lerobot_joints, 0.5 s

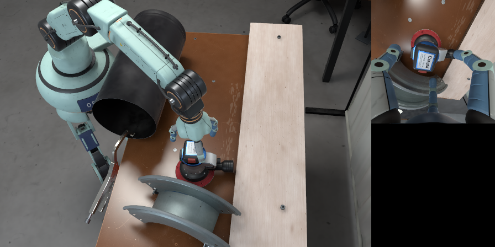R joints -9 40 57 3 75 -26, 615 112 157, 0 8 -100, 83 56 5, 102, tips 0 -78 146, 47 27 147, -39 22 147. Torso joints 284. Camera 1111 -201 1065, -51 29 -81, 58 81 -8
{"j1.pos": -8.6, "j2.pos": 39.9, "j3.pos": 57.4, "j4.pos": 3.5, "j5.pos": 74.7, "j6.pos": -26.2, "grip.pos": 72, "thumb_x.pos": 0.0, "thumb_y.pos": -77.6, "thumb_z.pos": 146.4, "index_x.pos": 47.0, "index_y.pos": 27.0, "index_z.pos": 147.1, "middle_x.pos": -38.8, "middle_y.pos": 22.2, "middle_z.pos": 146.9, "t1.pos": 284.1}

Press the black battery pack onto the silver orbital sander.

{"j1.pos": -5.5, "j2.pos": 35.9, "j3.pos": 62.3, "j4.pos": 10.1, "j5.pos": 71.2, "j6.pos": -11.1, "grip.pos": 72, "thumb_x.pos": 0.0, "thumb_y.pos": -78.1, "thumb_z.pos": 146.3, "index_x.pos": 46.6, "index_y.pos": 26.7, "index_z.pos": 146.7, "middle_x.pos": -39.2, "middle_y.pos": 22.3, "middle_z.pos": 146.9, "t1.pos": 284.1}
